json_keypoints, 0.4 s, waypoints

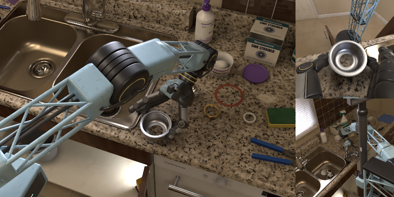R 326 608 950, -28 -74 -61, -94 35 1, 89, tips 0 -50 176, 30 105 171, 0 62 178, -30 111 168. Camera 588 -57 2028, -25 56 -79, 93 36 -4
{"arm": {"points": [359.7, 696.7, 1023.0, 377.3, 589.0, 949.0, 274.9, 626.8, 950.2], "thumb": [0.0, -50.1, 175.9], "index": [30.3, 105.4, 171.1], "middle": [0.0, 62.3, 178.1], "ring": [-30.3, 110.6, 168.3]}}

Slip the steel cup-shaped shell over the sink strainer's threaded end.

{"arm": {"points": [351.4, 678.2, 1067.5, 370.7, 593.6, 972.1, 282.3, 626.1, 972.0], "thumb": [0.0, -47.4, 175.5], "index": [30.3, 105.1, 171.3], "middle": [0.0, 56.4, 178.2], "ring": [-30.3, 114.1, 165.5]}}
